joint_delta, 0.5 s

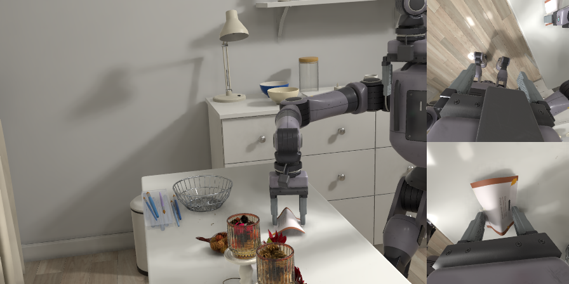R joints 86 31 -88 60 -94 88 -4, 582 -268 15, 2 0 -100, 54 -84 2, 60. L joints 144 -8 -118 56 -28 98 -126, 402 -29 328, 0 0 -100, 0 -100 0, 94. Torso joints 216. Camera 1709 362 572, -77 -58 -26, -59 80 -6

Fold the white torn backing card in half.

R503500498499497503504471 L499500500499500500500500
